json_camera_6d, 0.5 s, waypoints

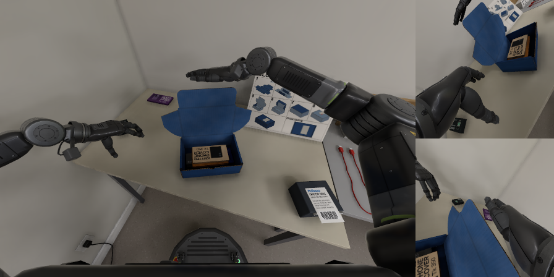R -5 -167 558, -36 58 73, -74 -65 15, 29, tips 55 104 74, 27 143 97, 5 153 102, -17 145 98, -40 120 88. L -301 22 552, 15 52 84, -69 67 -29, 96, tips 15 12 123, 21 -104 125, 4 -106 125, -13 -106 121, -28 -105 102. Base. Head 0 49. Camera 1409, 0 -64 -77
{"right": {"position": [-0.005, -0.167, 0.558], "rotation": [-0.564, 0.488, -0.666, -0.742, -0.653, 0.149], "gripper": 0.029, "thumb": [0.055, 0.104, 0.074], "index": [0.027, 0.143, 0.097], "middle": [0.005, 0.153, 0.102], "ring": [-0.017, 0.145, 0.098], "little": [-0.040, 0.120, 0.088]}, "left": {"position": [-0.301, 0.022, 0.552], "rotation": [0.711, 0.537, -0.454, -0.687, 0.666, -0.289], "gripper": 0.096, "thumb": [0.015, 0.012, 0.123], "index": [0.021, -0.104, 0.125], "middle": [0.004, -0.106, 0.125], "ring": [-0.013, -0.106, 0.121], "little": [-0.028, -0.105, 0.102]}, "base": [0.000, 0.000, 0.000], "head": [-0.002, 0.849]}

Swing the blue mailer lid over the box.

{"right": {"position": [-0.006, -0.154, 0.570], "rotation": [-0.563, 0.487, -0.667, -0.742, -0.653, 0.149], "gripper": 0.029, "thumb": [0.055, 0.104, 0.074], "index": [0.027, 0.144, 0.096], "middle": [0.005, 0.154, 0.102], "ring": [-0.017, 0.145, 0.097], "little": [-0.040, 0.123, 0.085]}, "left": {"position": [-0.301, 0.022, 0.551], "rotation": [0.711, 0.538, -0.452, -0.687, 0.667, -0.288], "gripper": 0.096, "thumb": [0.015, 0.012, 0.123], "index": [0.021, -0.106, 0.125], "middle": [0.004, -0.106, 0.125], "ring": [-0.013, -0.106, 0.121], "little": [-0.028, -0.105, 0.102]}, "base": [0.000, 0.000, 0.000], "head": [0.000, 0.848]}
